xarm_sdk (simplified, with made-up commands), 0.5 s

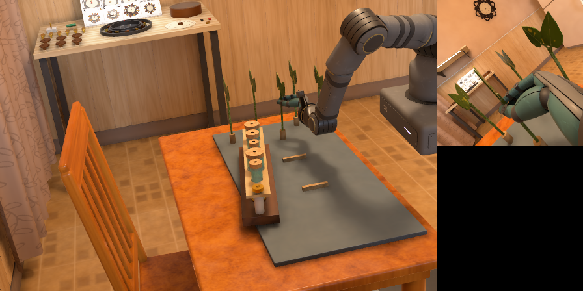R 431 -225 137, 75 -66 -9, -66 -75 -1, 0, tips 13 32 104, 17 45 105, 3 45 105. Base. Camera 752 1483 845, -6 -90 -43, -99 12 -11
arm.set_servo_cartesian([430.6, -224.6, 137.2, -171.4, -84.9, -50.2])
arm.set_gripper_position(5)
arm.move_thumb(12.8, 32.0, 103.8)
arm.move_index(17.2, 44.7, 104.6)
arm.move_middle(3.5, 45.4, 104.9)
base.move(0.0, 0.0, 0.0)

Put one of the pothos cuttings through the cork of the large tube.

arm.set_servo_cartesian([429.5, -225.4, 149.3, -171.2, -84.9, -50.4])
arm.set_gripper_position(0)
arm.move_thumb(13.6, 36.7, 102.0)
arm.move_index(17.2, 41.8, 103.6)
arm.move_middle(3.6, 42.9, 103.9)
base.move(0.2, 0.1, 0.0)
